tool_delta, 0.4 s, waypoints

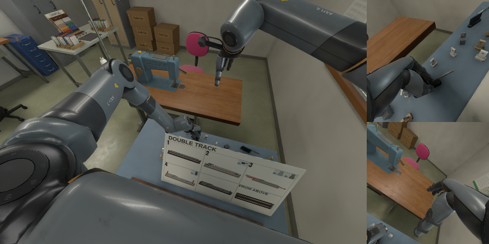R 149 299 463, 0 100 0, 29 0 96, 96, tips 17 -13 122, 29 106 123, 6 107 125, -18 107 121. L 80 707 373, 3 96 -28, -61 -21 -77, 4, tips 17 -35 124, 24 -54 125, 6 -55 125, -13 -40 67. Base. Camera 738, 0 81 59, 100 0 0

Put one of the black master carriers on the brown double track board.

R500500500t500500500 L507512456500499500496t502481493i499511496m500507496r500500498 B500500500
